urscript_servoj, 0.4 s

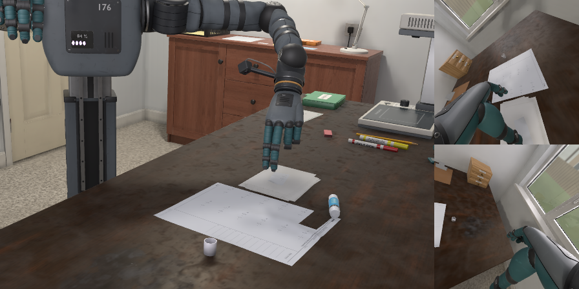R joints 127 38 -97 98 -91 82 -120, 486 -111 330, 0 0 -100, 100 0 0, 96, tips 15 -12 123, 21 106 124, 4 106 125, -13 107 122, -28 104 102. L joints 74 94 -90 108 99 -39 -22, 393 352 70, 1 1 -100, -87 49 0, 94, tips 15 6 125, 23 -101 126, 6 -103 126, -10 -40 66, -22 -39 59. Torso joints 654. Camera 1354 -75 420, -91 28 -30, 28 96 6
servoj([2.2089, 0.6641, -1.6997, 1.7059, -1.5963, 1.4387, -2.0974]) # right
rq_move(0) # right
set_thumb([0.015, -0.012, 0.123]) # right
set_index([0.021, 0.106, 0.124]) # right
set_middle([0.004, 0.106, 0.125]) # right
set_ring([-0.013, 0.107, 0.122]) # right
set_little([-0.028, 0.104, 0.102]) # right
servoj([1.2947, 1.6355, -1.5655, 1.8849, 1.7204, -0.6862, -0.3797]) # left
rq_move(7) # left
set_thumb([0.015, 0.006, 0.125]) # left
set_index([0.023, -0.101, 0.126]) # left
set_middle([0.006, -0.103, 0.126]) # left
set_ring([-0.010, -0.040, 0.066]) # left
set_little([-0.022, -0.039, 0.059]) # left
set_torso([0.654])

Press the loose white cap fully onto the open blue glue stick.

servoj([1.2829, 1.5838, -1.5378, 1.9060, 1.3726, -0.7052, 0.1303]) # left
rq_move(97) # left
set_thumb([0.015, -0.013, 0.125]) # left
set_index([0.023, -0.083, 0.126]) # left
set_middle([0.006, -0.084, 0.126]) # left
set_little([-0.021, -0.039, 0.059]) # left
